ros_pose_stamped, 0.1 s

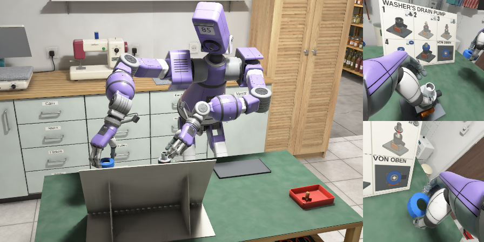R 593 -564 967, 0 0 -100, 66 -75 0, 52, tips 16 13 124, 24 81 125, 6 79 125, -10 43 56. L 512 -310 950, -5 -69 -72, -100 9 -1, 46, tips 15 -16 124, 24 -77 125, 6 -78 126, -10 -40 66. Base. Camera 1861 -552 1650, -90 20 -38, 20 98 2
right_pose: {position: {x: 0.5932, y: -0.5641, z: 0.9669}, orientation: {x: 0.936, y: 0.351, z: 0.001, w: 0.000}}
right_gripper: {position: 0.0517}
right_thumb: {thumb_x: 0.0157, thumb_y: 0.0130, thumb_z: 0.1241}
right_index: {index_x: 0.0237, index_y: 0.0807, index_z: 0.1252}
right_middle: {middle_x: 0.0060, middle_y: 0.0788, middle_z: 0.1251}
right_ring: {ring_x: -0.0102, ring_y: 0.0432, ring_z: 0.0561}
left_pose: {position: {x: 0.5122, y: -0.3098, z: 0.9503}, orientation: {x: 0.625, y: -0.685, z: 0.257, w: 0.273}}
left_gripper: {position: 0.0461}
left_thumb: {thumb_x: 0.0152, thumb_y: -0.0164, thumb_z: 0.1241}
left_index: {index_x: 0.0236, index_y: -0.0773, index_z: 0.1253}
left_middle: {middle_x: 0.0062, middle_y: -0.0776, middle_z: 0.1256}
left_ring: {ring_x: -0.0097, ring_y: -0.0404, ring_z: 0.0657}
base: {forward: 0.0000, left: 0.0000, turn_left: 0.000}

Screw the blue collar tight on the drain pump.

right_pose: {position: {x: 0.5758, y: -0.5172, z: 0.9809}, orientation: {x: 0.922, y: 0.388, z: 0.001, w: 0.000}}
right_gripper: {position: 0.0367}
right_thumb: {thumb_x: 0.0166, thumb_y: 0.0261, thumb_z: 0.1229}
right_index: {index_x: 0.0235, index_y: 0.0745, index_z: 0.1246}
right_middle: {middle_x: 0.0065, middle_y: 0.0727, middle_z: 0.1235}
left_pose: {position: {x: 0.5134, y: -0.2735, z: 0.9704}, orientation: {x: 0.629, y: -0.680, z: 0.263, w: 0.270}}
left_gripper: {position: 0.0502}
left_thumb: {thumb_x: 0.0152, thumb_y: -0.0134, thumb_z: 0.1241}
left_index: {index_x: 0.0236, index_y: -0.0803, index_z: 0.1253}
left_middle: {middle_x: 0.0062, middle_y: -0.0806, middle_z: 0.1256}
left_ring: {ring_x: -0.0097, ring_y: -0.0407, ring_z: 0.0653}
